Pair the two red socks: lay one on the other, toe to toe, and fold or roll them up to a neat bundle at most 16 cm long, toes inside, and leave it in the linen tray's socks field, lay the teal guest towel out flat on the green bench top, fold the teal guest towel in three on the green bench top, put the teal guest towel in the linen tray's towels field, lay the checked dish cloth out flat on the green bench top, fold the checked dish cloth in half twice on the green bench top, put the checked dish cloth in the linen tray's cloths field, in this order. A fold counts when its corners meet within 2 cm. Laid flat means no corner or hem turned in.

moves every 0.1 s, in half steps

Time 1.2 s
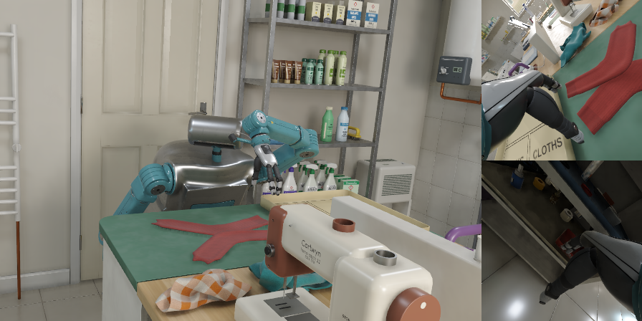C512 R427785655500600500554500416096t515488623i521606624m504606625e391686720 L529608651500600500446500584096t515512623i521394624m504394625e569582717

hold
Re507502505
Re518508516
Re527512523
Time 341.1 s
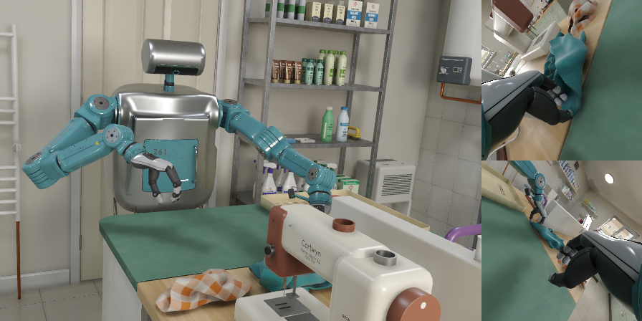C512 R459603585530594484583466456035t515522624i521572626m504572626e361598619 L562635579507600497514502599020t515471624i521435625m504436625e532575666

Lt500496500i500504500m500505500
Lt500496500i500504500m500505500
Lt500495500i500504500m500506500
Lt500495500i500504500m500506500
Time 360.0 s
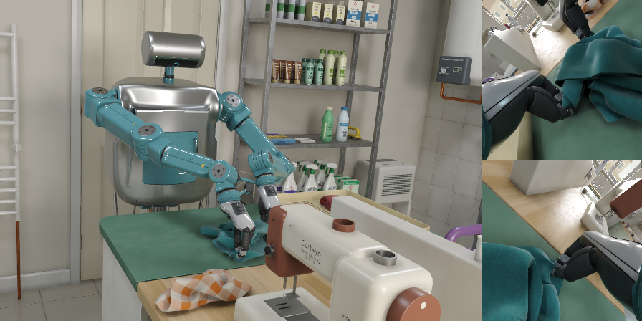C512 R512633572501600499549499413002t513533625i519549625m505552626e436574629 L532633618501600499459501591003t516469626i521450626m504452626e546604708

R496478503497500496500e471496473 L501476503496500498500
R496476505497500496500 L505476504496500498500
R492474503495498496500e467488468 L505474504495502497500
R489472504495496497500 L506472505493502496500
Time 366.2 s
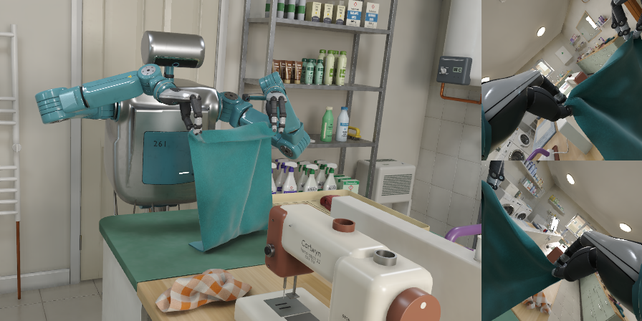C512 R477553578536585463560448439002t513534625i519549625m504552626e375548606 L531553607507585447489553584003t517468626i521448626m503452626e555577694

hold
hold
hold
hold
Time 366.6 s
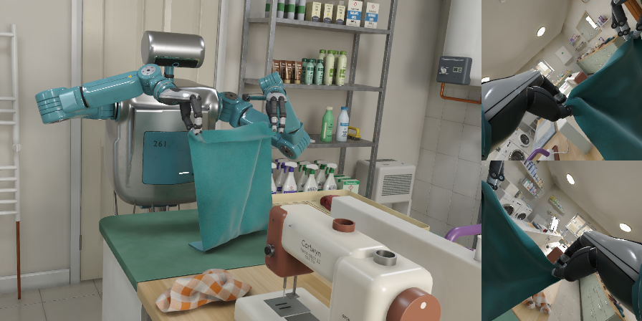C512 R477553578536585463560448439002t513534625i519549625m504552626e375548606 L531553607507585447489553584003t517468626i521448626m503452626e555577694

hold
hold
hold
hold
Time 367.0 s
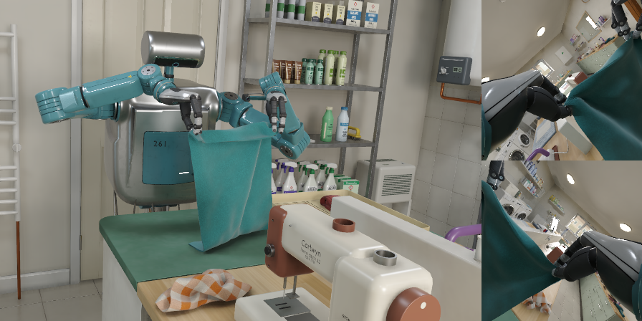C512 R477553578536585463560448439002t513534625i519549625m504552626e375548606 L531553607507585447489553584003t517468626i521448626m503452626e555577694

hold
hold
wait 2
R500498500
R498486499e504506502 L499492502e497492501
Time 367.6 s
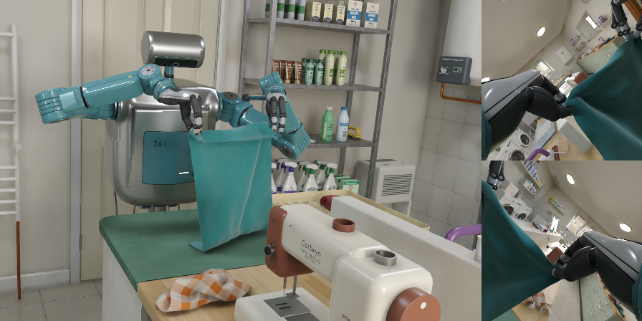C512 R477553578536585463560448439002t513534625i519549625m504552626e375548606 L531553607507585447489553584003t517468626i521448626m503452626e555577694

R496470498498500499500e510510503 L498476504e493480501
R497458501e514504507 L498460504e490466502
R499450502e518494509 L499450502e488458501
R499446502e518484509 L500446500e487452498
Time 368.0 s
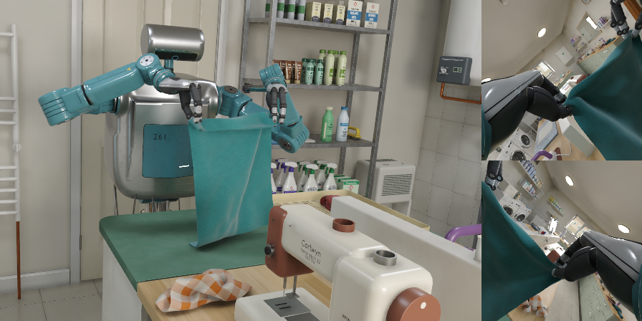C512 R476544578537585462560447440002t513534625i519549625m504552626e378548608 L530545608507585447489553584003t517468626i521448626m503452626e553571694

R500450500e515480510 L500450500e489456499
R500458500e511478510 L500458500e492460503
R500462500e509480509 L500462500e493464505
R501462498e511480510 L500460500e492462503
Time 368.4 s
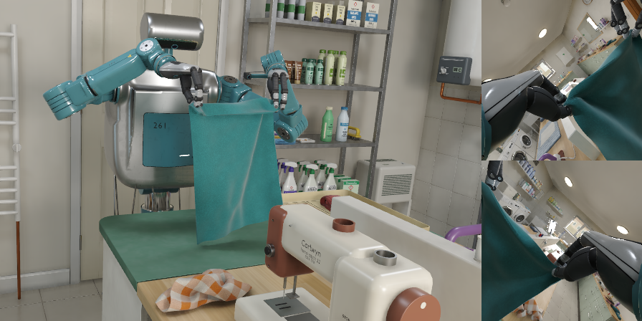C512 R476535578537585462560447440002t513534625i519549625m504552626e381544609 L530535608507585447489553584003t517468626i521448626m503452626e551561694

R501462498e511478510 L500460500e492462503
R500462500e513480511 L501462498e492464503
R500466500e514486511 L501466498e491466505
R501474498e512490512 L501476498e489472508
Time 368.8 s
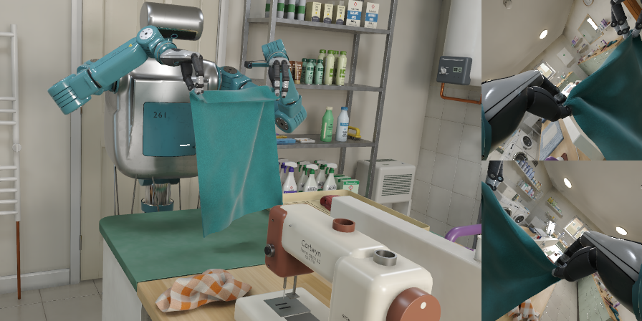C512 R476526578537585462560447440002t513534625i519549625m504552626e383540612 L531527607507585447489553584003t517468626i521448626m503452626e549553695

R501490498e513504511
hold
hold
hold
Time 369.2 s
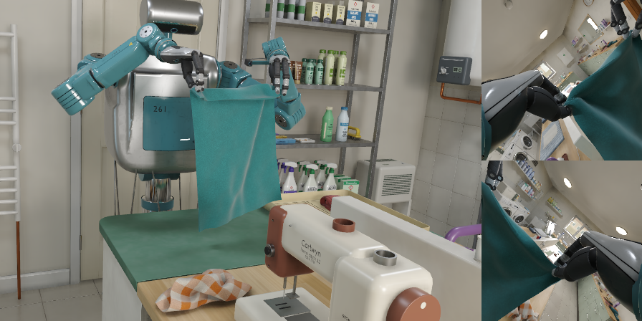C512 R477526577537585462560447440002t513534625i519549625m504552626e385540613 L531526607507585447489553584003t517468626i521448626m503452626e548552696

hold
hold
hold
hold
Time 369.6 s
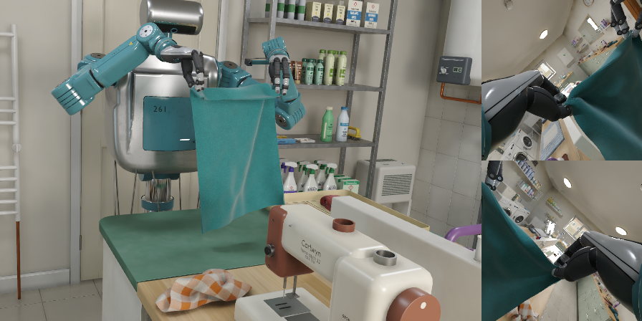C512 R477525578537585462560447440002t513534625i519549625m504552626e385540613 L531526607507585447489553584003t517468626i521448626m503452626e548552696

hold
hold
hold
hold
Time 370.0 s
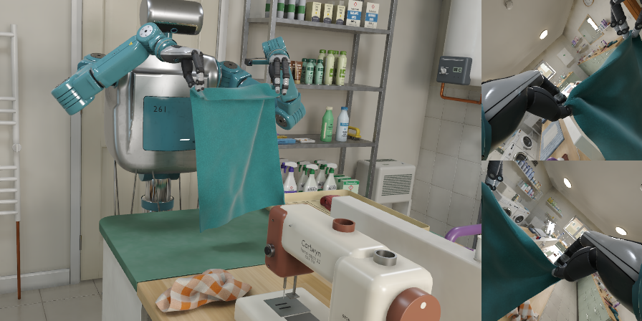C512 R477525578537585462560447440002t513534625i519549625m504552626e385540613 L531526607507585447489553584003t517468626i521448626m503452626e548552696

hold
hold
hold
hold
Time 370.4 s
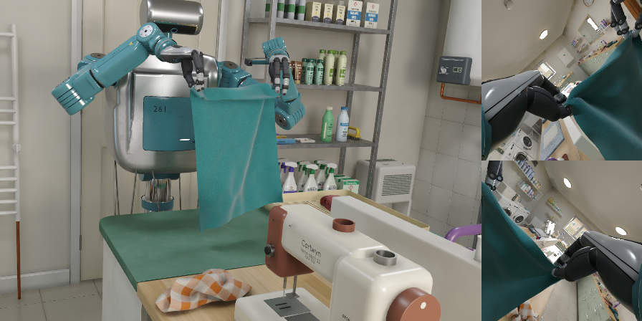C512 R477525577537585462560447440002t513534625i519549625m504552626e385540613 L531526607507585447489553584003t517468626i521448626m503452626e548552696

hold
hold
hold
hold
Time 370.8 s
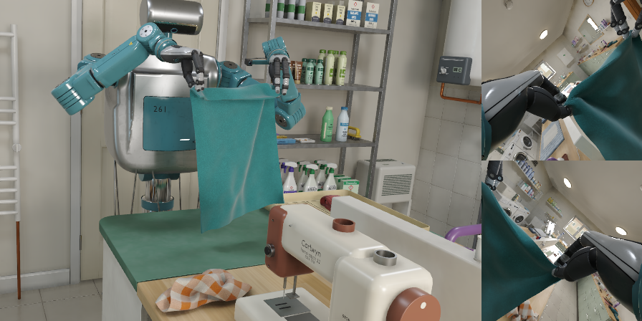C512 R477525577537585462560447440002t513534625i519549625m504552626e385540613 L531526607507585447489553584003t517468626i521448626m503452626e548552696

hold
hold
hold
hold
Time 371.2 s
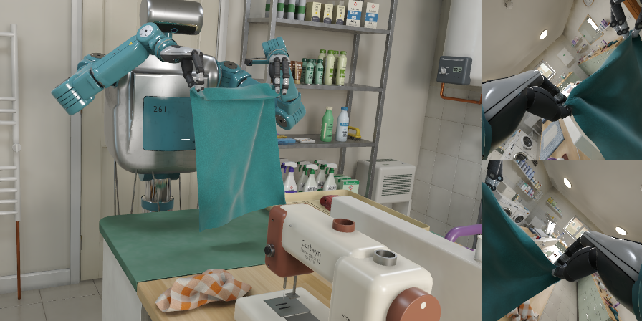C512 R477525577537585462560447440002t513534625i519549625m504552626e385540613 L531526607507585447489553584003t517468626i521448626m503452626e548552696

hold
hold
hold
hold
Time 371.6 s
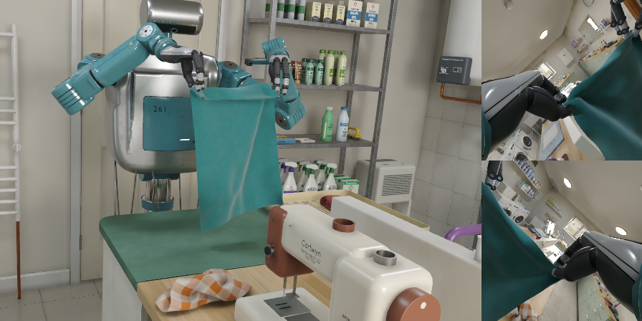C512 R477525577537585462560447440002t513534625i519549625m504552626e385540613 L531526607507585447489553584003t517468626i521448626m503452626e548552696

hold
hold
hold
R512502490499500497500 L513500491498498499500
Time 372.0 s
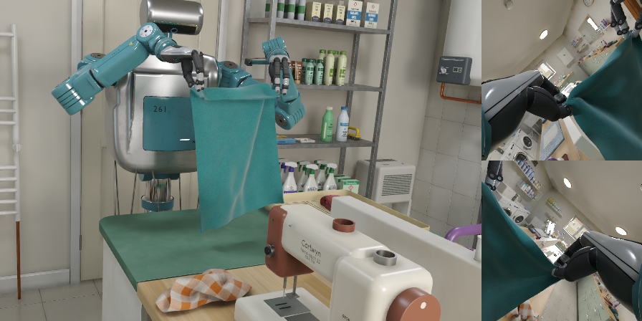C512 R477525577537585462560447440002t513534625i519549625m504552626e385540613 L531526607507585447489553584003t517468626i521448626m503452626e548552696

R523504480497502496500 L525500481496498500500
R528506474497502496500 L532500476496498500500
R527504476497502496500 L533502474494498499500
R527502477495502496500 L532502476
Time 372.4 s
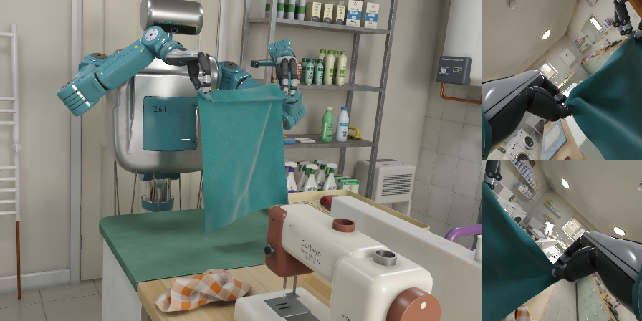C512 R482526572538584460558445440002t513534625i519549625m504552626e389541613 L537526602508583445488556582003t517468626i521448626m503451626e548552696

R527502477495502496500 L532504476495500497500
R526502475495502496500 L532502476494498499500
R527504477495502496500 L531502473494498499500
R527504477495502496500 L530502475494498499500
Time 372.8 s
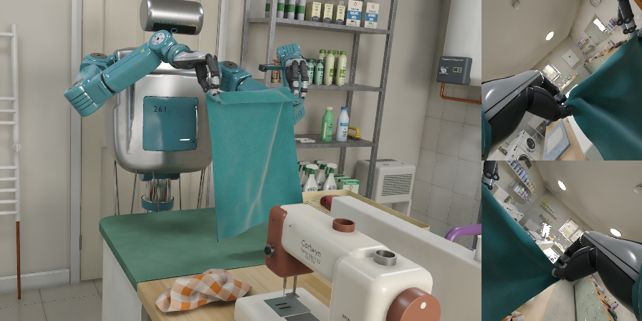C512 R488527567540581457555442441002t513534625i519549625m504552626e394541614 L543526596509581442488559580003t517467626i521448626m503451626e548552695

R527504477495502496500 L530504475494498499500
R526504475495502496500 L531502477494498499500
R526504475495502496500 L531500477494498499500
R526504475495504496500 L532502476494498499500
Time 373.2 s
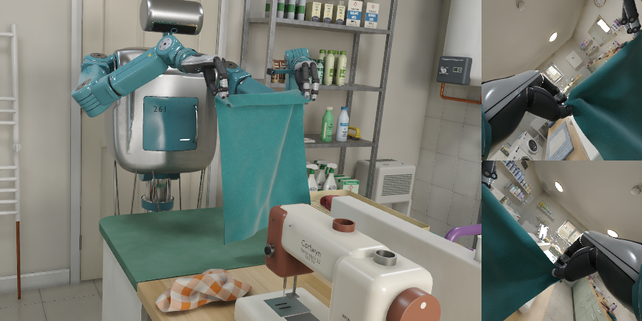C512 R493528562542579455553438441002t513534625i519549625m504552626e399541615 L550527591510579439487562578003t517467626i521448626m503451626e547551694

R527502477495502496500 L533504474494498499500
R527502476495502496500 L532506476495498497500
R527502476495502497500 L531504477495498497500
R528502478495502497500 L530502475494498499500
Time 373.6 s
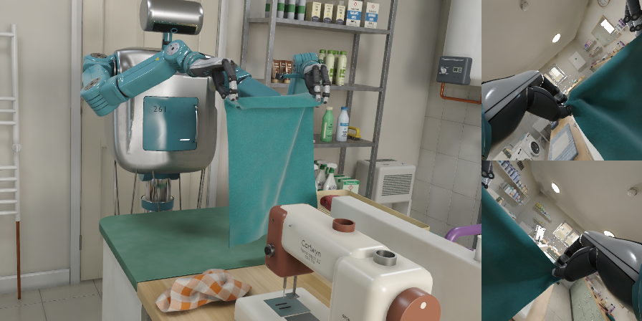C512 R500528556543576452550435443002t513534625i519550625m504552626e405540616 L557528585512576436487565575003t517467625i521448626m503451626e546550692

R525502481495502496500 L527502476494498499500
R515502487 L517502484
hold
hold
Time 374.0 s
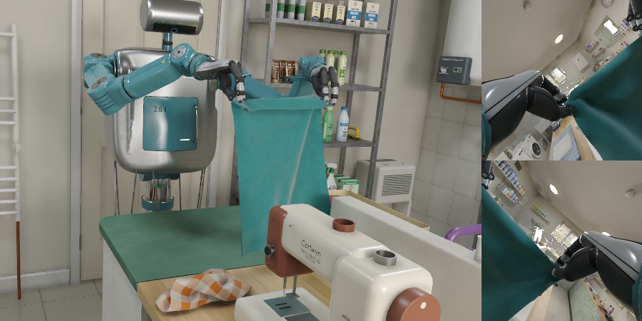C512 R503528553544575450549433443002t513534625i519550625m504552626e409539618 L560528581512575434486567573003t517467625i521448626m503451627e545548690

hold
R500500500
hold
hold
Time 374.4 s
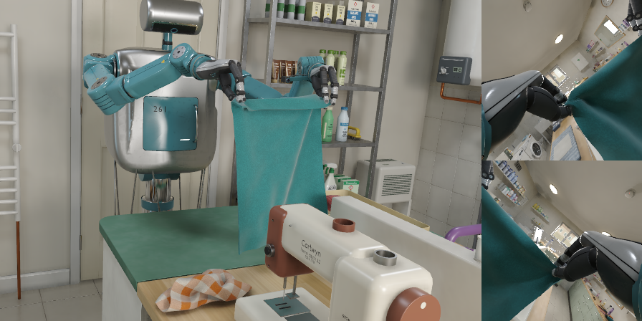C512 R503528553544575450548433443002t513534625i519550625m504552626e409539618 L560528581512574434486567573003t517467625i521448626m503451627e545548690

hold
hold
hold
hold
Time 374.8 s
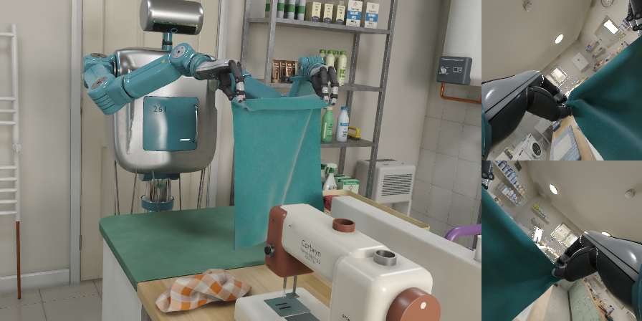C512 R503528553544575450548433443002t513534625i519550625m504552626e409539618 L560528581512574434486567573003t517467625i521448626m503451627e545548690

hold
hold
hold
hold
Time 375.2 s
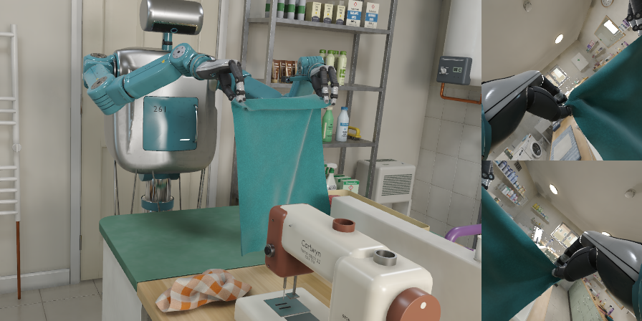C512 R503528553544575450548433443002t513534625i519550625m504552626e409539618 L560528581512574434486567573003t517467625i521448626m503451627e545548690

hold
hold
hold
hold
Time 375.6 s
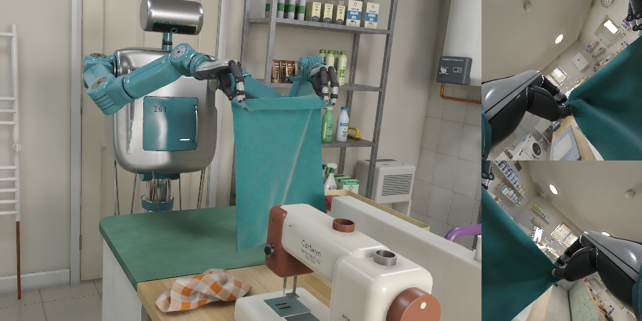C512 R503528553544575450548433443002t513534625i519550625m504552626e409539618 L560528581512574434486567573003t517467625i521448626m503451627e545548690

hold
hold
hold
hold
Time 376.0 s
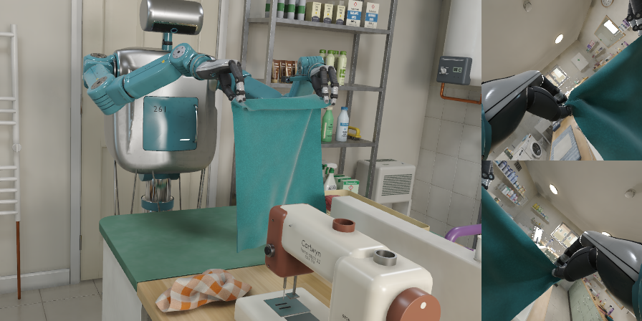C512 R503528553544575450548433443002t513534625i519550625m504552626e409539618 L560528581512574434486567573003t517467625i521448626m503451627e545548690

hold
hold
hold
hold
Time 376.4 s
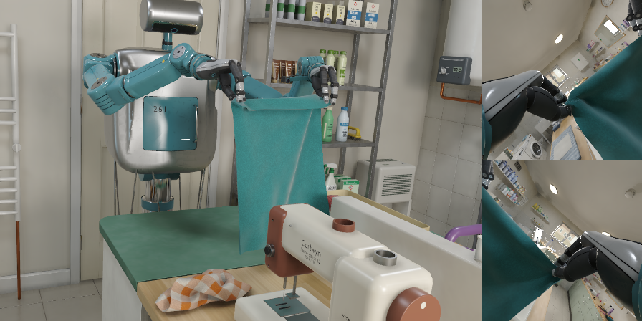C512 R503528553544575450548433443002t513534625i519550625m504552626e409539618 L560528581512574434486567573003t517467625i521448626m503451627e545548690

hold
hold
hold
hold
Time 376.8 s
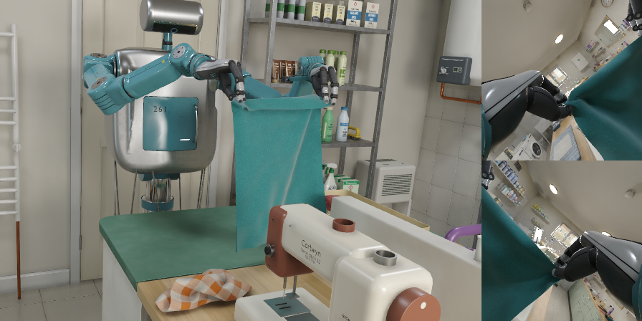C512 R503528553544575450548433443002t513534625i519550625m504552626e409539618 L560528581512574434486567573003t517467625i521448626m503451627e545548690

hold
hold
hold
hold
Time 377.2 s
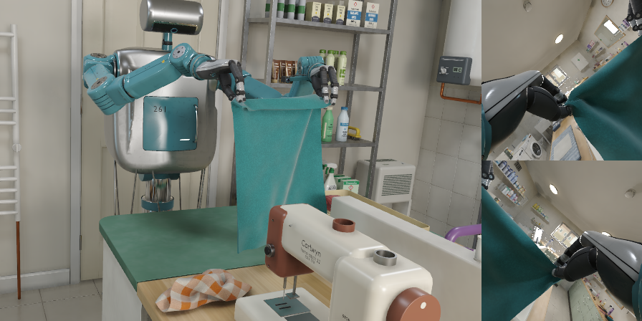C512 R503528553544575450548433443002t513534625i519550625m504552626e409539618 L560528581512574434486567573003t517467625i521448626m503451627e545548690

hold
hold
hold
hold
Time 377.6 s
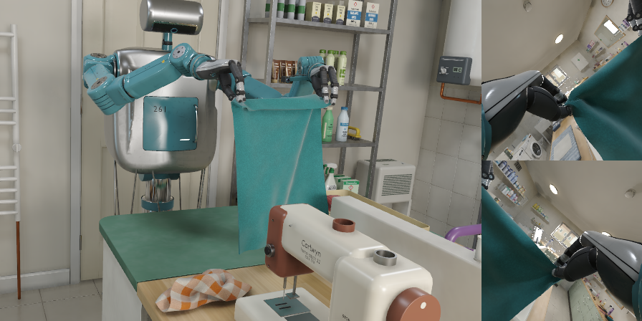C512 R503528553544575450548433443002t513534625i519550625m504552626e409539618 L560528581512574434486567573003t517467625i521448626m503451627e545548690

hold
hold
hold
hold
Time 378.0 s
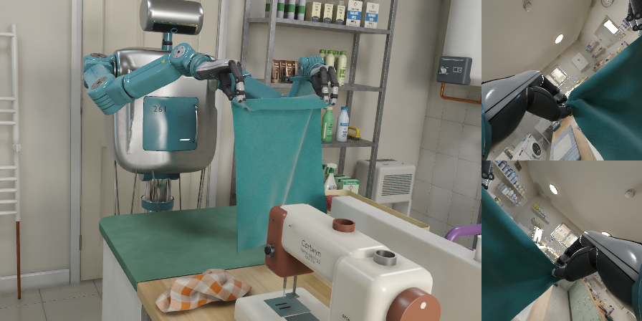C512 R503528553544575450548433443002t513534625i519550625m504552626e409539618 L560528581512574434486567573003t517467625i521448626m503451627e545548690

hold
hold
R499504502 L499504502
R498510504 L497510501
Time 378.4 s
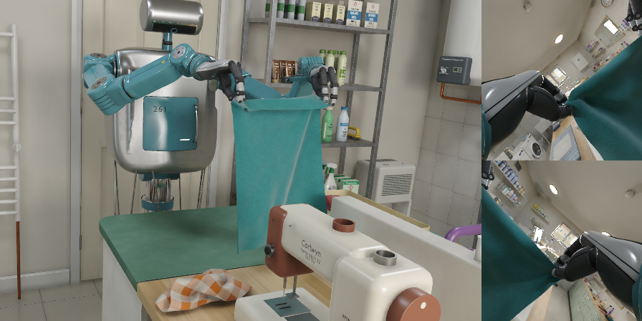C512 R503529554544575450548433443002t513534625i519550625m504552626e409539618 L560529581513574434486567573003t517467625i521448626m503451627e545549690

R497512505500502500500 L496514503
R496512507 L495514506
R496512509 L496512509
R496514513 L495512511
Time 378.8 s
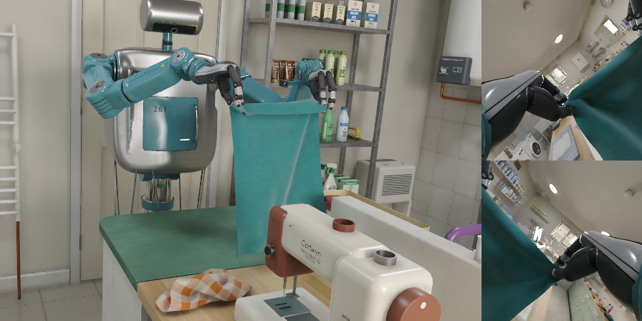C512 R502531555543574449548433443002t513534625i519550625m504552626e408542618 L559532583513574434486567573003t517467625i521448626m503451627e545551692

R494516517 L491514514
R489516522501500503500 L488514521502500501500
R482514531e476516495 L485516531
R479516539504500502500 L482516538502500501500
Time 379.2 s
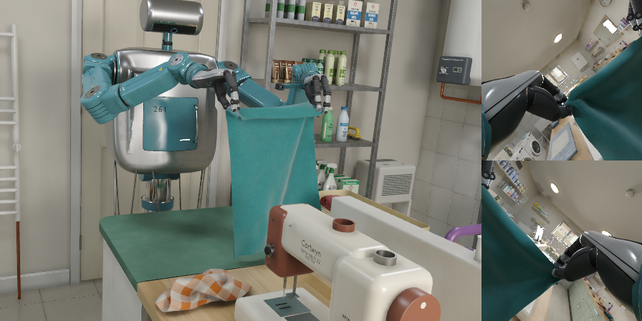C512 R500535561542575450549434443002t513534625i519549625m504552626e404546617 L557535588512575435486566574003t517467625i521448626m503451627e546556696

R479516539504500502500 L479518539504500502500
R480518537503500504500 L479518539504500502500
R481520535503498504500 L480520537504502500500
R482522536503498504500 L481524535504502500500
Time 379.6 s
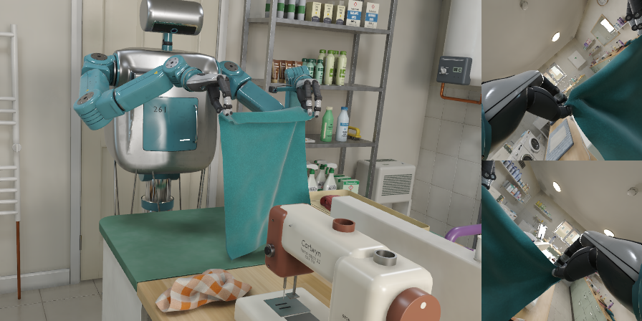C512 R495539569542577452550436441002t513534625i519549625m504552626e399551617 L552539597512577437486564576003t517467625i521448626m503451627e548561702

R483524534503498504500 L482526533505502503500
R483526534505498504500 L483528534505504503500
R482526536505496503500 L482526536504504500500
R482526536504498502500 L484528537504502500500
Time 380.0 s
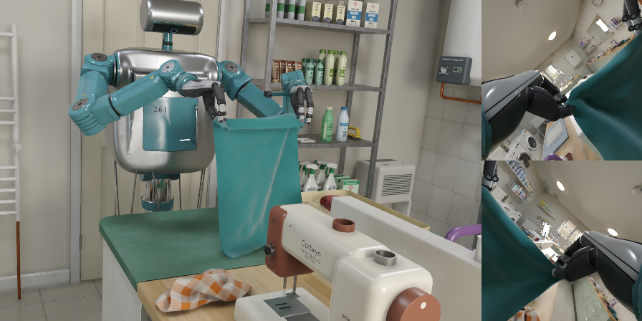C512 R492545577541579455553439441002t513534625i519549625m504552626e395555618 L548545604510579439487561578003t517467625i521448626m503451626e549565709

R481528535503498504500 L484526537506502501500
R481528535505496504500e477512502 L482526536506502501500
R481532535506496505500 L481528535506504501500
R481532535506494505500 L482530533506504501500
